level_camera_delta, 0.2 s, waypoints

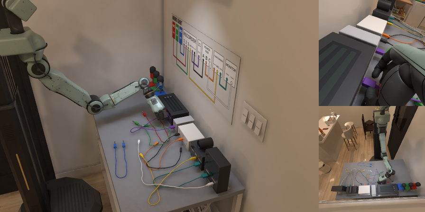R 21 1064 1603, 34 94 9, 31 -2 -95, 12, tips 23 34 128, 23 79 131, 8 52 89, -14 49 79. Base. Camera 1894, -1 52 85, 100 1 0

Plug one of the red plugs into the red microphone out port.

R480465500499499500501t500500500i500500499m500500500r500500500 B500500500
